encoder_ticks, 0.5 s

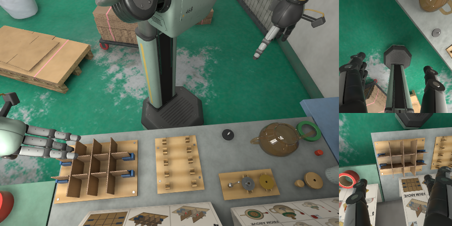R joints 30 136 -54 99 -68 41 24, 202 -680 260, 5 7 -100, 64 77 9, 126, tips 0 -76 145, 23 96 135, 0 74 147, -23 99 132. L joints 129 24 -101 121 -76 33 -83, 405 67 270, 0 0 -100, 0 -100 0, 126, tips 0 76 145, 23 -74 147, 0 -74 147, -23 -74 147. Torso joints 692. Base. Camera 520 -529 673, -35 34 -87, 70 71 -1
2391,3594,1439,3172,1277,2510,2323,126,0,-76,145,23,96,135,0,74,147,-23,99,132,3511,2327,900,3420,1178,2422,1100,126,0,76,145,23,-74,147,0,-74,147,-23,-74,147,692,0,0,2048

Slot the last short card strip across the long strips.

2389,3597,1439,3168,1276,2514,2318,126,0,-76,144,23,100,131,0,74,147,-23,103,129,3511,2327,900,3420,1178,2422,1100,126,0,76,145,23,-74,147,0,-74,147,-23,-74,147,692,0,0,2048
